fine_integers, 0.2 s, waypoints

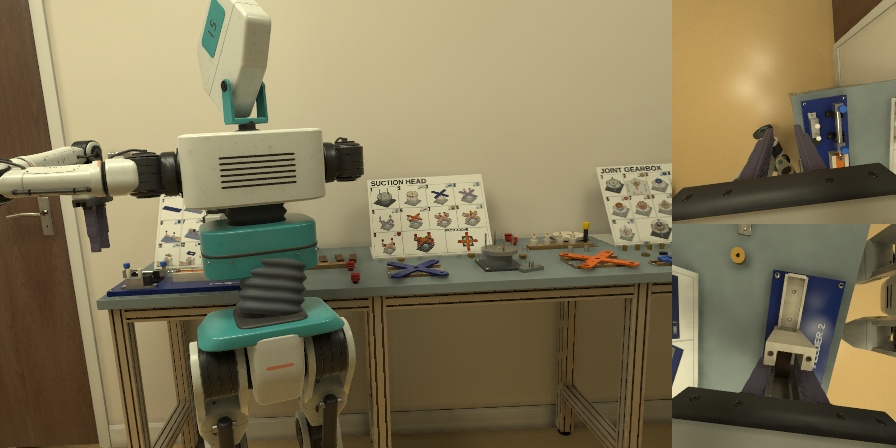R 364 75 56, 0 0 -100, -95 30 0, 38. L 311 403 168, 0 0 -100, 95 -31 0, 38. Base. Camera -1137 151 434, 94 -28 -18, -30 -95 -5
36410,7467,5607,18561,-25332,-9,3790,31102,40261,16812,25438,18373,8,3790,0,0,0

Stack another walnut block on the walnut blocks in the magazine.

36379,7371,6707,18560,-25335,-13,3790,31099,40262,16809,25437,18374,7,3790,0,-2,2
